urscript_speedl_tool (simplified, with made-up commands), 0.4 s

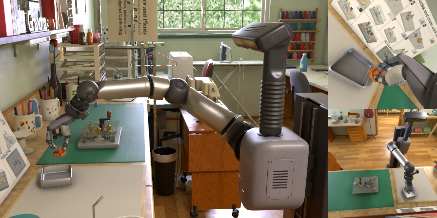R -330 396 1126, 0 100 0, -100 0 -6, 10, tips 13 27 104, 20 49 105, 5 49 106, -9 36 47. Base. Camera 496, 0 23 97, 100 0 0

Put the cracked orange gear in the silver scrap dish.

speedl(in_tool([0.003, 0.000, 0.000, 0.00, 0.00, 0.00]), a=5)
rq_move(255)
set_thumb([0.000, 0.000, 0.000])
set_index([0.000, 0.000, 0.000])
set_middle([0.000, 0.000, 0.000])
set_ring([0.000, 0.000, 0.000])
set_base([0.009, 0.114, 0.001])
